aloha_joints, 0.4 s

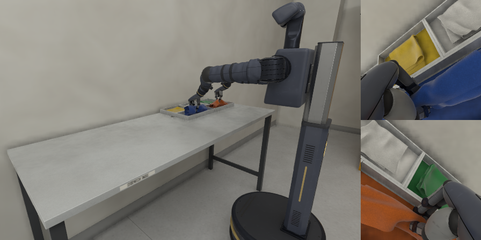R joints 58 54 -60 80 54 -57 30, 655 -383 866, 0 0 -100, 100 -7 0, 0, tips 18 34 125, 26 48 125, 5 47 125, -10 43 56, -22 42 51. L joints 84 -2 -108 56 57 -58 75, 675 -56 842, 0 1 -100, -100 -1 0, 4, tips 13 -31 124, 17 -52 126, 5 -48 125, -10 -43 56, -22 -42 51. Torso joints 669. Base. Camera -198 1178 1211, 61 -74 -29, -77 -64 0
[1.472, -0.027, -1.879, 0.985, 1.001, -1.007, 1.313, 0.05, 0.013, -0.031, 0.124, 0.017, -0.052, 0.126, 0.005, -0.048, 0.125, -0.010, -0.043, 0.056, -0.022, -0.042, 0.051, 1.009, 0.944, -1.039, 1.391, 0.942, -0.989, 0.522, 0.00, 0.018, 0.034, 0.125, 0.026, 0.048, 0.125, 0.005, 0.047, 0.125, -0.010, 0.043, 0.056, -0.022, 0.042, 0.051, 0.669, 0.000, 0.000, 0.000]

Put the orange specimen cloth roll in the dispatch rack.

[1.435, -0.025, -1.848, 0.975, 0.957, -1.010, 1.308, 0.00, 0.018, -0.057, 0.114, 0.020, -0.035, 0.119, 0.005, -0.037, 0.118, -0.011, -0.042, 0.056, -0.021, -0.041, 0.051, 0.982, 0.935, -1.043, 1.377, 0.926, -0.958, 0.529, 0.00, 0.018, 0.064, 0.113, 0.019, 0.035, 0.119, 0.005, 0.035, 0.118, -0.010, 0.044, 0.055, -0.021, 0.041, 0.051, 0.669, 0.000, 0.000, 0.000]
